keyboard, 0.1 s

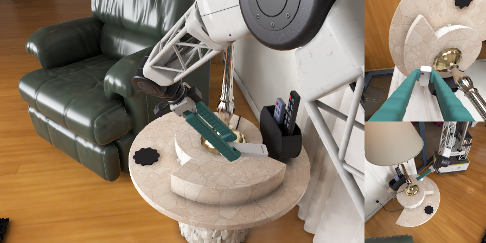R 154 703 869, 56 79 26, -7 -26 96, 45. Camera 898, -1 57 82, 100 1 0

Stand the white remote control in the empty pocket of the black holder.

> d8 r7 w5 i2 j4 x9
